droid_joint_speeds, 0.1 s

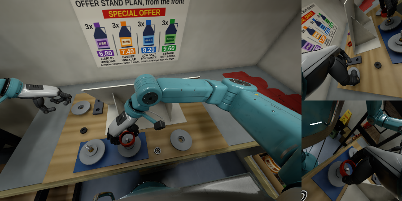R joints 74 19 -79 116 79 -68 -8, 309 51 123, 0 -5 -100, -18 98 -5, 51, tips 14 11 124, 21 78 125, 4 76 125. L joints 40 53 -15 100 84 -88 -35, 472 318 154, 0 0 -100, -51 86 0, 17, tips 17 -25 107, 17 -69 108, 6 -43 74. Torso joints 353. Base. Camera 130 -13 526, 65 -11 -75, -16 -99 0

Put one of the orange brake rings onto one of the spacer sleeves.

[-0.18, 0.02, -0.13, -0.07, -0.19, 0.12, -0.11, 0.63, 0.000, 0.000, 0.000, 0.000, 0.000, 0.000, 0.000, 0.000, 0.000, 0.00, 0.00, 0.00, 0.00, 0.00, 0.00, 0.00, 0.83, 0.000, 0.000, 0.000, 0.000, 0.000, 0.000, 0.000, 0.000, 0.000, 0.000, 0.000, 0.000, 0.00]
